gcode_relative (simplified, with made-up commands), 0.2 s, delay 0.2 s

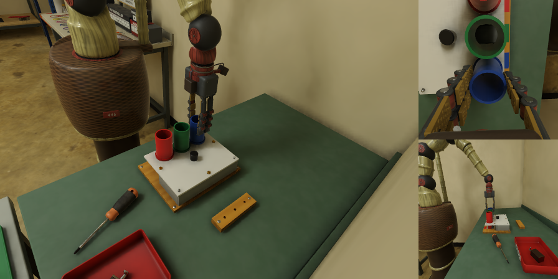R 479 252 135, -1 0 -100, -96 -29 1, 48. Base. Camera 1033 9 581, -68 36 -64, 40 91 9

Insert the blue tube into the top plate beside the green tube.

G91 G1 X0.4 Y-0.1 Z-3.0 A0.0 B0.0 C0.0 S35.7
